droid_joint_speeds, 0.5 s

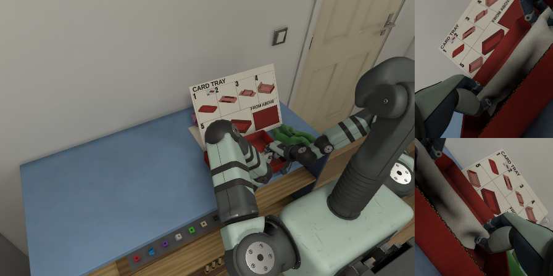R joints 104 55 37 132 -2 60 -68, 470 -192 30, 33 3 -94, 94 9 33, 2, tips 14 36 103, 18 51 106, 4 50 105, -11 44 102. L joints 112 -12 44 117 67 50 38, 469 5 30, 33 -3 -94, -94 11 -33, 2, tips 13 -36 102, 16 -51 105, 3 -50 104, -10 -47 103. Torso joints 766. Base. Camera -86 404 911, 62 -33 -71, -47 -88 0

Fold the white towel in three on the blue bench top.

[0.00, -0.07, 0.04, -0.14, 0.06, -0.09, 0.09, 1.00, 0.000, 0.000, 0.000, 0.000, 0.000, 0.000, 0.000, 0.000, 0.000, 0.000, 0.000, 0.000, 0.00, 0.06, -0.07, -0.14, -0.24, 0.01, -0.27, 0.99, 0.000, 0.000, 0.000, 0.000, 0.000, 0.000, 0.000, 0.000, 0.000, 0.000, 0.000, 0.000, 0.000, 0.000, 0.000, 0.000]
